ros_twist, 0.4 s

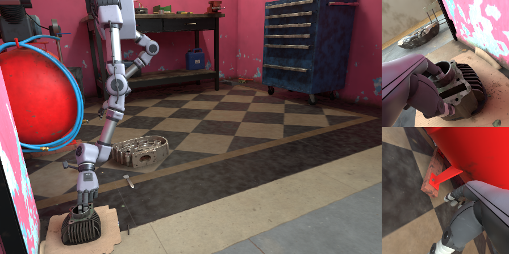R 75 -309 197, -1 -37 -93, 99 -16 5, 96, tips 15 -12 123, 26 105 124, 5 106 125, -16 106 122, -40 102 103. L 250 522 73, 17 14 -98, 6 -99 -13, 36, tips 9 -21 126, 23 -71 128, 5 -73 129, -12 -43 56, -28 -40 51. Base. Camera 131 1546 703, -30 -90 -32, -94 33 -4

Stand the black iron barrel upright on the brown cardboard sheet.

right_twist: {linear: {x: 0.000, y: 0.000, z: 0.000}, angular: {x: 0.00, y: 0.00, z: 0.00}}
right_gripper: {position: 0.096}
right_thumb: {thumb_x: 0.000, thumb_y: 0.000, thumb_z: 0.000}
right_index: {index_x: 0.000, index_y: 0.000, index_z: 0.000}
right_middle: {middle_x: 0.000, middle_y: 0.000, middle_z: 0.000}
right_ring: {ring_x: 0.000, ring_y: 0.000, ring_z: 0.000}
right_little: {little_x: 0.000, little_y: 0.000, little_z: 0.000}
left_twist: {linear: {x: 0.001, y: 0.000, z: -0.018}, angular: {x: -0.05, y: 0.00, z: 0.00}}
left_gripper: {position: 0.022}
left_thumb: {thumb_x: -0.022, thumb_y: 0.095, thumb_z: 0.049}
left_index: {index_x: 0.005, index_y: -0.056, index_z: 0.025}
left_middle: {middle_x: 0.000, middle_y: -0.054, middle_z: 0.029}
left_ring: {ring_x: 0.000, ring_y: 0.000, ring_z: 0.000}
left_little: {little_x: 0.000, little_y: 0.000, little_z: 0.000}
cmd_vel: {linear: {x: 0.000, y: 0.000}, angular: {z: 0.000}}
